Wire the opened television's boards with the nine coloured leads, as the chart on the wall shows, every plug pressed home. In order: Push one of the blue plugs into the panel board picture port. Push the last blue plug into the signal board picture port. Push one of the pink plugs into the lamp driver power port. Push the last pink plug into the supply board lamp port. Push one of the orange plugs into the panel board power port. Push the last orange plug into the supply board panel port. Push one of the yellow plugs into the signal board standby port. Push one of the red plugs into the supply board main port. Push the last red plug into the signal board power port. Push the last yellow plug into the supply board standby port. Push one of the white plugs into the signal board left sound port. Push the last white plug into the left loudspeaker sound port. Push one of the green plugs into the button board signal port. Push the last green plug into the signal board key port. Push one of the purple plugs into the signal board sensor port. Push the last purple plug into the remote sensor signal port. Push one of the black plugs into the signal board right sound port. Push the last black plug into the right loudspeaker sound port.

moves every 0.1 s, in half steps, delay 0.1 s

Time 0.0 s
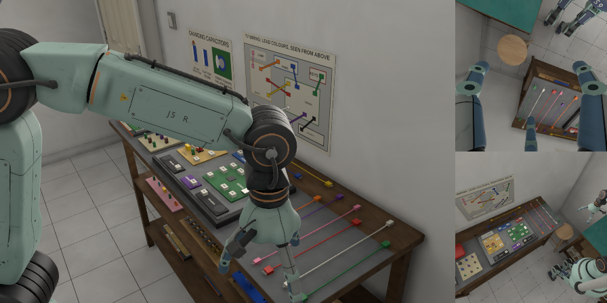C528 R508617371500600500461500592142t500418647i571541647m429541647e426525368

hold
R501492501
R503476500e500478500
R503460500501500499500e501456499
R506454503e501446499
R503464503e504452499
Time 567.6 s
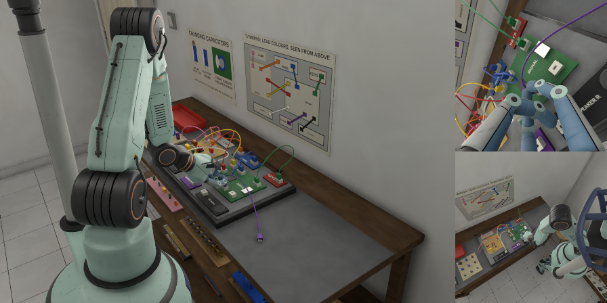C528 R481664513562569539442573464013t500528600i507496644m493496644e445536474

R505484504i503516505
R504486502t500500498i498506501m502506501
Ri496502499m504502499
R500500500i496497498m506497497
Ri497498498m503497498
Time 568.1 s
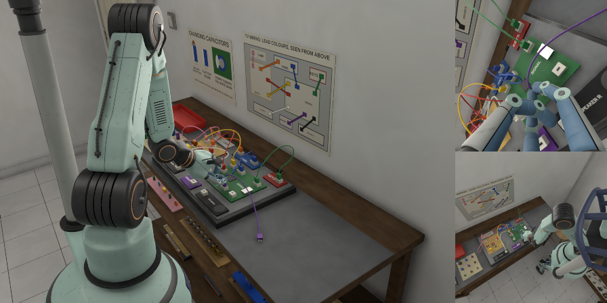C528 R482662513561569538441572463015t500528600i508506647m493506647e445533472

Ri503501499m497500499
Rt500500501i507503500m493503500
Ri507503500m493503500
Rt500500501i508504500m492504500
Rt500500502m493503500
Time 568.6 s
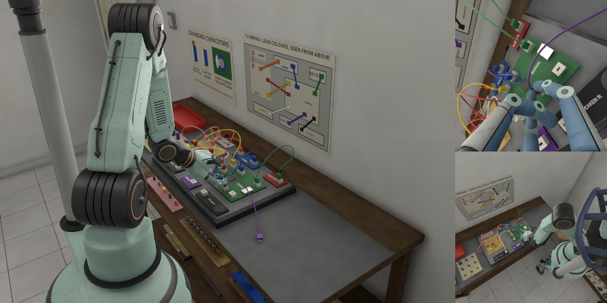C528 R482662513561569538441572463021t500528600i513507646m488507646e445533471

hold
Rt500500499
Rt500500497
hold
Rt500500499
hold
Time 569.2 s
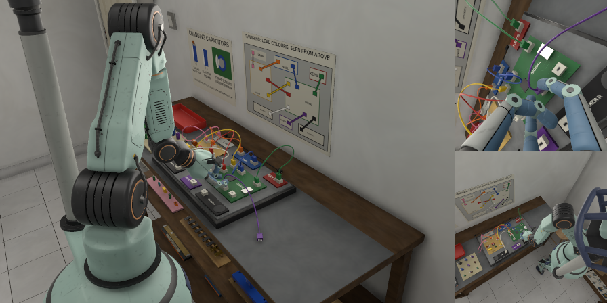C528 R482662513561569538441572463030t500528599i518510646m482510646e445533471

Rt500500501
Rt500500501
Rt500500502
R492486496502498499500t500500502
R481464491504496499500t500500502
R482450489515506504500
R492448486524524510500
R503454488531538512500
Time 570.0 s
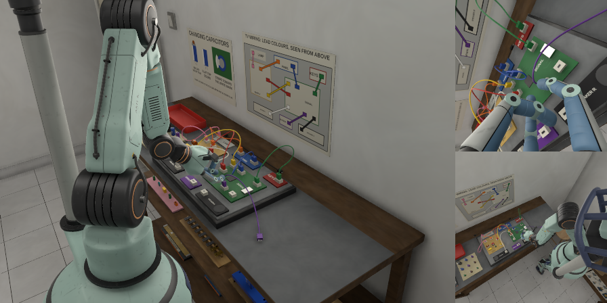C528 R479655512561568541440573468031t500528602i518510646m482510646e443528466

R513462488537546513500
R518470487537550513500
R521476485537552513500
R523482484538554515500
R521486482537554513500
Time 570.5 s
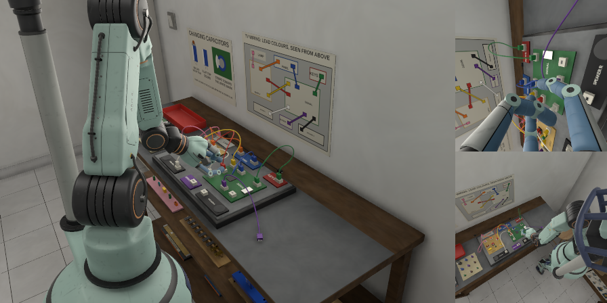C528 R483645508569563535429567520031t500528602i518510646m482510646e441523458

R520490483535552511500
R519492482535552511500
R520492480534552510500
R520494480535552507500
R519496482535552507500
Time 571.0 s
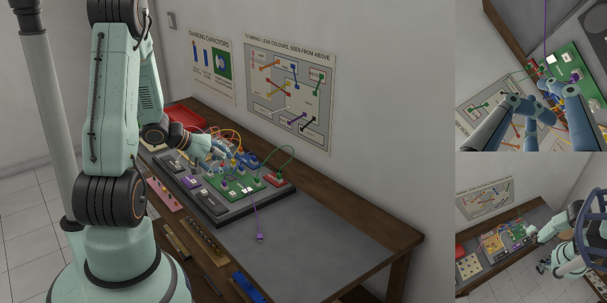C528 R489642502576562520447542573030t500528602i518510646m482510646e441522457

R519498482536554506500
R517498483535554504500
R517500483537554503500
R517502483536552501500
R517502483536554501500
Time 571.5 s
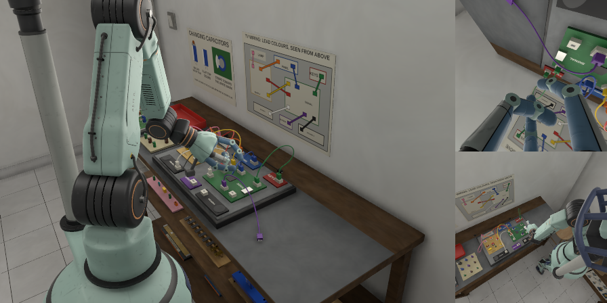C528 R494641497578562502491509599031t500528602i518510646m482510646e443523459

R514502482534554500500
R513502481533556498500
R513504481533556498500
R515506479532556497500
R515506479531556495500
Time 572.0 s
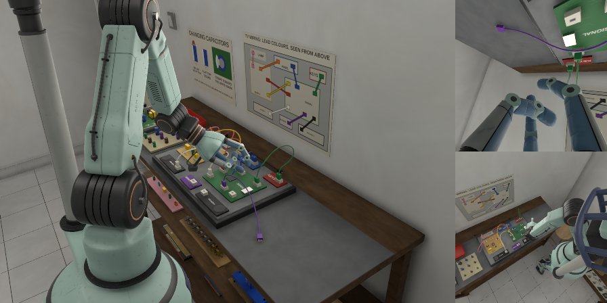C528 R498642491574565482542476588031t500528602i518510646m482510646e446525461

R513506481531556492500
R513506481530556490500
R511508482529556492500
R510510480527558493500
R511510477526558491500
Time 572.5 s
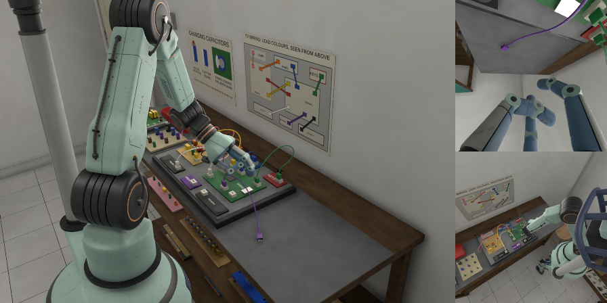C528 R501644485564568464576452543030t500528602i518510646m482510646e451528463

R512510479525558487500
R512512479522558486500
R512512479521558488500
R511514482521560488500
R510516480518560487500
